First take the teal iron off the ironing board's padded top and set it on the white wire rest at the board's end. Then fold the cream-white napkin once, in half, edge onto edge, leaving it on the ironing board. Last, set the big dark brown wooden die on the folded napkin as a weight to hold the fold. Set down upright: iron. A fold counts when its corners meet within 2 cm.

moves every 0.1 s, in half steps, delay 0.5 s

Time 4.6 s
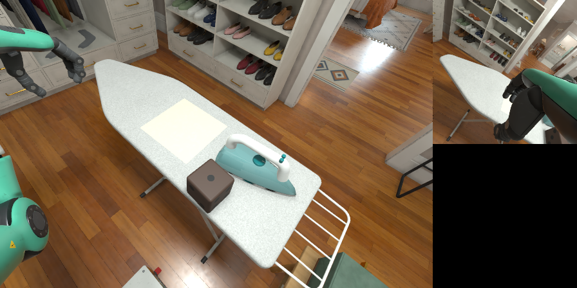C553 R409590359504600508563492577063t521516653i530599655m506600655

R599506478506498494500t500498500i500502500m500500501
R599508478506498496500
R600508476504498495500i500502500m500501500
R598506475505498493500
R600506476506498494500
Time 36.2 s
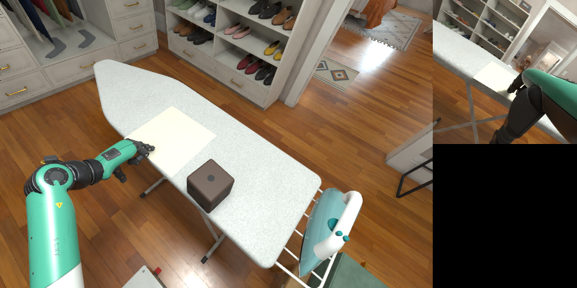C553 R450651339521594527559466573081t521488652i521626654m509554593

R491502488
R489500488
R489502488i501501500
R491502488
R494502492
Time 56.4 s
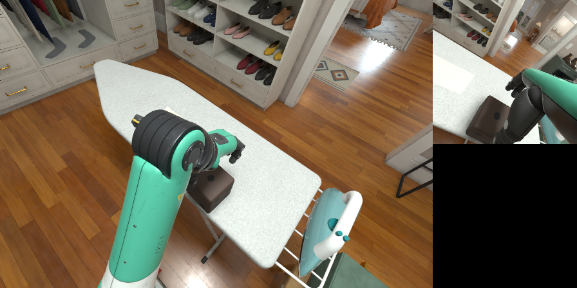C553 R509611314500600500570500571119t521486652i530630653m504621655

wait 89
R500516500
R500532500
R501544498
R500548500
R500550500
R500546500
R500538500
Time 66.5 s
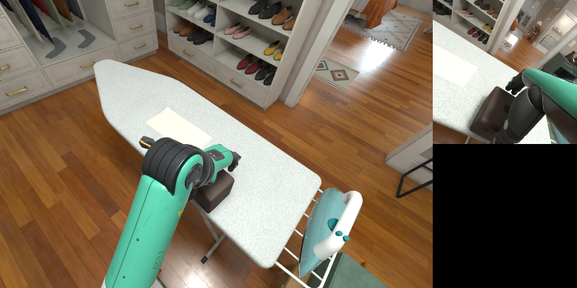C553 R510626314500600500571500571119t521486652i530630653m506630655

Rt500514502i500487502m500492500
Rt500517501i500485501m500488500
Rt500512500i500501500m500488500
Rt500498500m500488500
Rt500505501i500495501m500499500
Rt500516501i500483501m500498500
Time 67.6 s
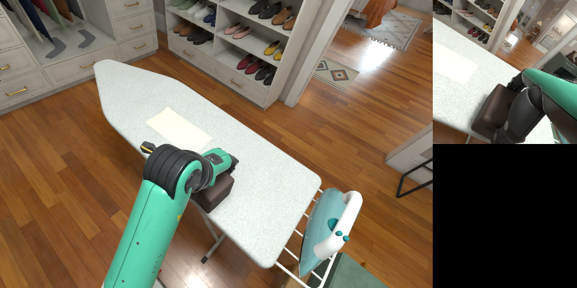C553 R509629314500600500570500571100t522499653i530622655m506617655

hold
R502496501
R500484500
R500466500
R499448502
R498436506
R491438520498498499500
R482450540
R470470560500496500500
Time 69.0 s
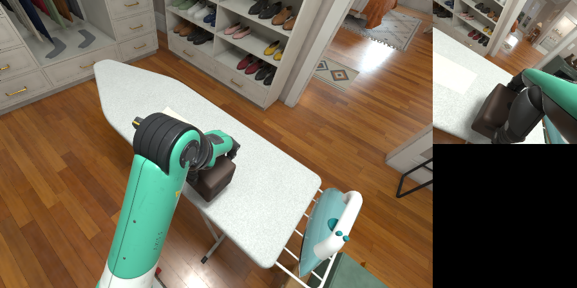C553 R507614319500600500570500572094t522503653i530617655m506618655

R459494581502496501500
R459492581502494501500
R460492581
R461492580503496499500
R462492578503494499500
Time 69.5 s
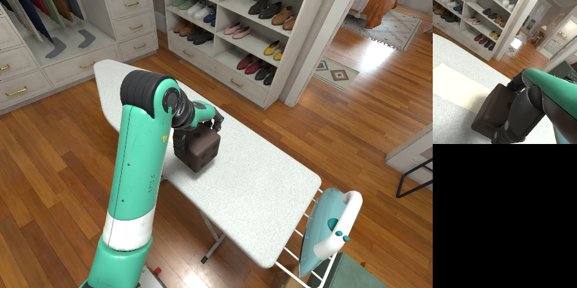C553 R497613341500600499567501575094t522503653i530617655m506618655

R464496572
R474510555502498501500
R484526534502498501500
R495530515
R499524504
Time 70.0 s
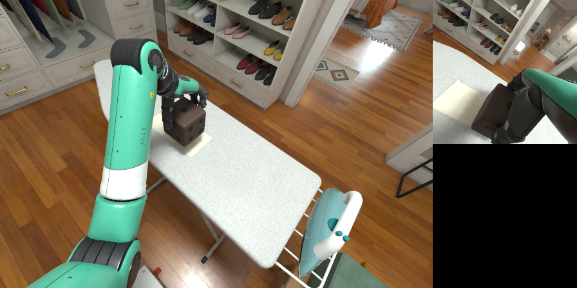C553 R486612363500600499564501577094t522503653i530617655m506618655

R503512499
hold
hold
R500496500
R500500500
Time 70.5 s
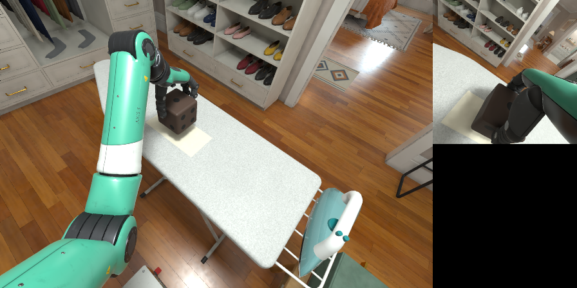C553 R479617376500600499562501579094t522503653i530617655m506618655

R500512500
R500526500
R501530498
R501528498
R500522500
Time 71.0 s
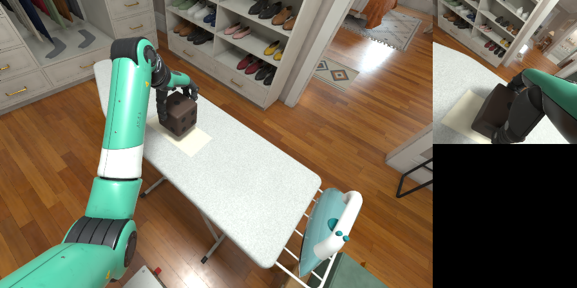C553 R479619376500600500562500579094t522503653i530617655m506618655

R500514500
R500504500
hold
hold
hold
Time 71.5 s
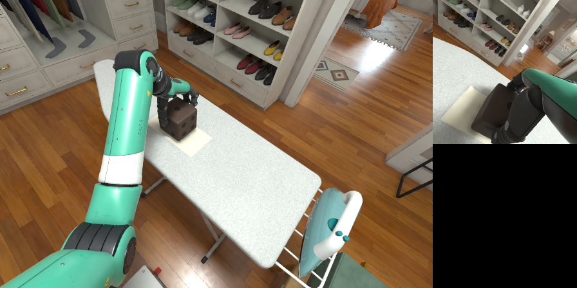C553 R479626376500600499562500579094t522503653i530617655m506618655

R500500500t500514501i499492501m500495500
Rt499500500i500499500m500499500
Rt500499500i500501500m500501500
Rt500499500i500502500m500502500
Rt500499500i500502500m500503500
Rt500499500i500503500m500503500
Rt500491500i500508500m500508500
Rt500491500i500508500m500506500
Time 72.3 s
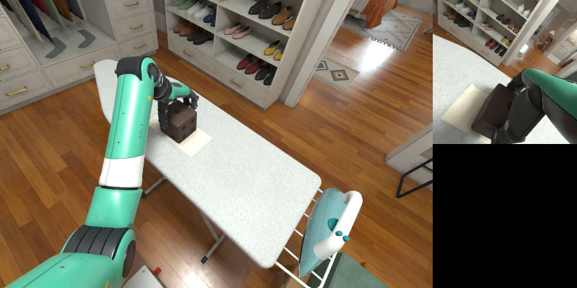C553 R479629376500600500562500579097t521501653i530618655m506618655

Rm500503500
hold
R501490498t500496499i499500500m500504500
R499476497i499500500
R498458499i500501500
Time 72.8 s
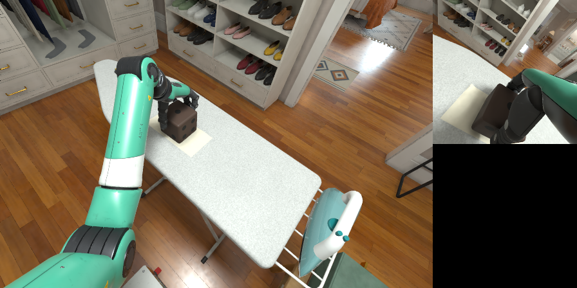C553 R479629376500600500562500579112t521493654i530626654m506625655

R498442499i501500500
R496434494
R490434486i500501500
R480430474
R469424461
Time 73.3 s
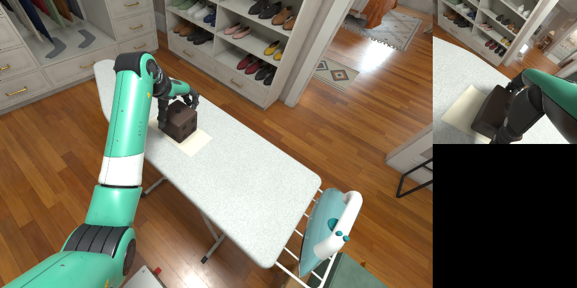C553 R479625376500600500562500579119t521487652i529630653m506630655

R466426458
R469436461
R475448468
R481462476
R488476485
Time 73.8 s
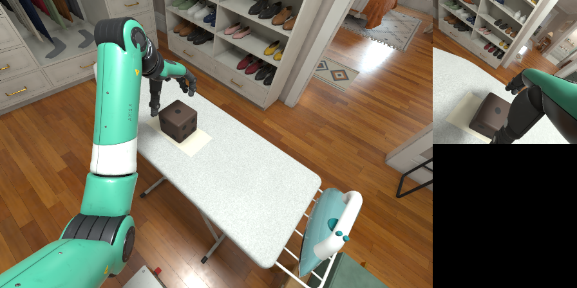C553 R476606372500600500562500579119t521486652i530630654m506630655

hold
hold
hold
hold
hold
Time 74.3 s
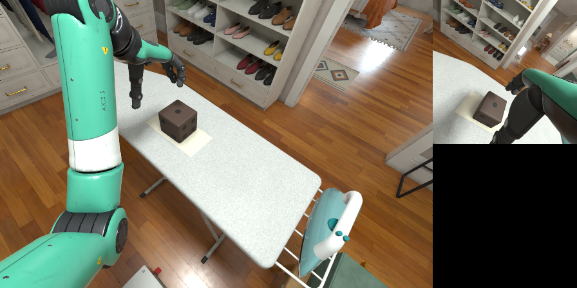C553 R469592363500600500562500579119t521486652i530630653m506630655

hold
hold
hold
hold
hold
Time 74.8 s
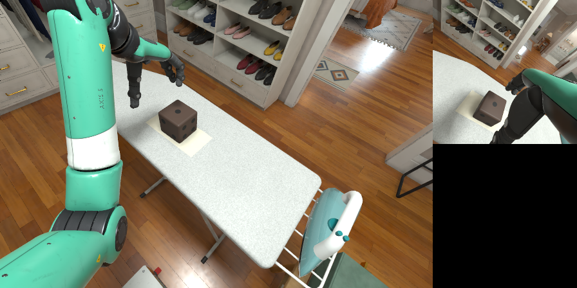C553 R469591362500600500562500579119t521486652i530630653m506630655

hold
hold
hold
hold
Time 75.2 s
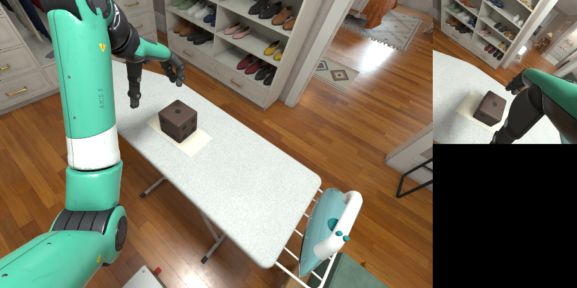C553 R469591362500600500562500579119t521486652i530630653m506630655

hold
hold
hold
hold
hold
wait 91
done
